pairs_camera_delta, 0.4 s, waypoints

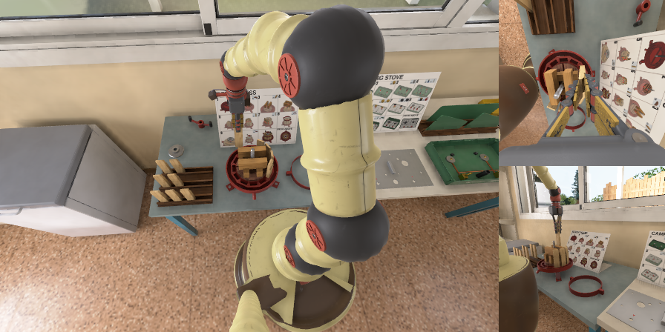R -46 -162 828, -1 48 88, -7 -88 48, 10. Base. Camera 1706, 0 -47 -88

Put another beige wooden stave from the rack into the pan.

position x=+53 y=+4 z=+54 rotation rx=+0.3 ry=+0.5 rz=-0.3 grip=-10 | base forward=+0 left=+0 turn_left=+0.0
